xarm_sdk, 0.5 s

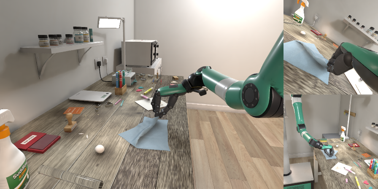R 404 -460 42, 33 3 -94, 94 8 34, 0, tips 22 47 154, 30 63 155, 6 59 154. Camera 337 301 401, 18 -93 -33, -98 -19 1
arm.set_servo_cartesian([404.3, -460.3, 42.5, 160.4, 0.0, 95.1])
arm.set_gripper_position(0)
arm.move_thumb(21.6, 46.9, 154.0)
arm.move_index(29.9, 63.3, 155.1)
arm.move_middle(5.6, 59.2, 153.6)

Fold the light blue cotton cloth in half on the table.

arm.set_servo_cartesian([401.8, -460.6, 36.8, 160.3, 0.0, 95.0])
arm.move_thumb(22.6, 60.9, 149.0)
arm.move_index(28.9, 56.3, 152.1)
arm.move_middle(5.6, 61.2, 152.6)
